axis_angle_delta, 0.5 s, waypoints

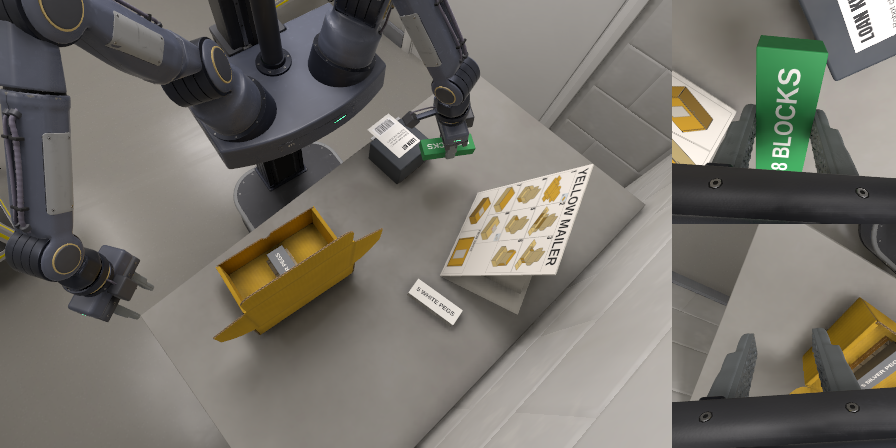R 357 -506 206, 14 9 -99, -64 77 -2, 44. L 387 217 142, 7 16 -98, -90 43 0, 41. Base. Camera 699 -299 964, -32 21 -92, 55 83 0

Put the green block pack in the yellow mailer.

right position: 0.0 0.0 0.0
left position: -0.7 -20.4 1.2; rotation: -0.02 0.01 -1.00 23.4; gripper: 3.7
base: 0.0 0.0 0.0
